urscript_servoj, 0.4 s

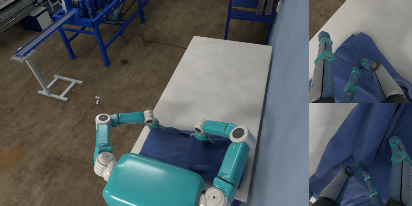R joints 100 35 -108 90 -86 55 76, 508 -104 113, 18 0 -98, -98 3 -18, 0, tips 0 -2 124, 76 0 122, 0 10 126, -75 0 122. L joints 67 52 -77 93 -116 66 59, 545 239 64, 31 -1 -95, 95 -2 31, 0, tips 0 7 126, 80 0 121, 0 -6 128, -81 0 120. Torso joints 468. Base. Camera -335 -261 1425, 59 32 -74, 37 -92 -11
servoj([1.7504, 0.6044, -1.8844, 1.5761, -1.5035, 0.9655, 1.3248]) # right
rq_move(255) # right
set_thumb([0.000, -0.002, 0.124]) # right
set_index([0.076, 0.000, 0.122]) # right
set_middle([0.000, 0.010, 0.126]) # right
set_ring([-0.075, 0.000, 0.122]) # right
servoj([1.1747, 0.8994, -1.3427, 1.6217, -2.0161, 1.1466, 1.0336]) # left
rq_move(255) # left
set_thumb([0.000, 0.007, 0.126]) # left
set_index([0.080, 0.000, 0.121]) # left
set_middle([0.000, -0.006, 0.128]) # left
set_ring([-0.081, 0.000, 0.120]) # left
set_torso([0.468])
set_base([0.000, 0.000, 0.0000])

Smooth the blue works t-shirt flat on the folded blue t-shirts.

servoj([1.7751, 0.6327, -1.9059, 1.7011, -1.5749, 0.9438, 1.4463]) # right
rq_move(254) # right
set_thumb([0.000, 0.013, 0.116]) # right
set_middle([0.000, -0.013, 0.111]) # right
servoj([1.1434, 0.9534, -1.3461, 1.7433, -2.1053, 1.1373, 1.1245]) # left
set_thumb([0.000, -0.011, 0.115]) # left
set_index([0.084, 0.000, 0.117]) # left
set_middle([0.000, 0.020, 0.113]) # left
set_ring([-0.085, 0.000, 0.118]) # left
set_base([0.000, 0.000, 0.0005])
